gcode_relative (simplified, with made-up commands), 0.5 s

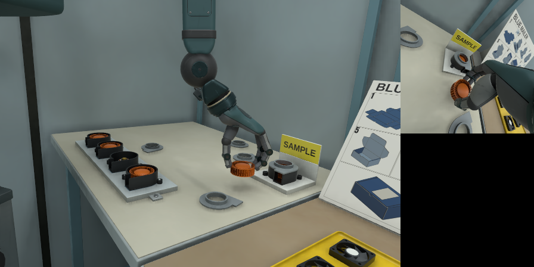R 270 -460 65, 0 0 -100, 39 -92 0, 49, tips 15 14 124, 24 78 125, 6 78 125. Base. Camera -354 -562 286, 92 31 -24, 33 -94 5

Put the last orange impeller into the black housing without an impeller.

G91 G1 X-7.5 Y104.6 Z14.0 A-0.4 B-0.1 C4.9 S34.0
